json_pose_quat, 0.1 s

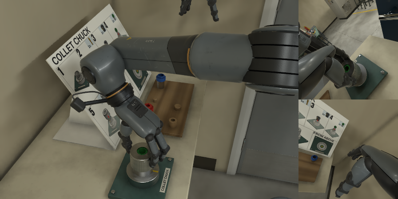R 605 -34 251, 0 0 -100, 100 0 0, 96, tips 17 -13 122, 29 106 124, 6 107 125, -18 107 121. L 494 460 89, 0 0 -100, 100 7 0, 51, tips 16 -14 124, 27 -81 125, 6 -81 125, -14 -43 56. Camera 212 841 588, 46 -67 -59, -83 -56 -1
{"right": {"position": [0.605, -0.034, 0.251], "rotation": [0.000, 0.707, 0.707, 0.000], "gripper": 0.096, "thumb": [0.017, -0.013, 0.122], "index": [0.029, 0.106, 0.124], "middle": [0.006, 0.107, 0.125], "ring": [-0.018, 0.107, 0.121]}, "left": {"position": [0.494, 0.460, 0.089], "rotation": [0.000, 0.682, 0.731, -0.003], "gripper": 0.051, "thumb": [0.016, -0.014, 0.124], "index": [0.027, -0.081, 0.125], "middle": [0.006, -0.081, 0.125], "ring": [-0.014, -0.043, 0.056]}}

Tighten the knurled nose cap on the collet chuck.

{"right": {"position": [0.606, -0.034, 0.250]}, "left": {"position": [0.496, 0.459, 0.089], "rotation": [0.001, 0.688, 0.725, 0.001], "gripper": 0.036, "thumb": [0.017, -0.033, 0.121], "index": [0.026, -0.070, 0.124], "middle": [0.006, -0.070, 0.123], "ring": [-0.013, -0.043, 0.056]}}
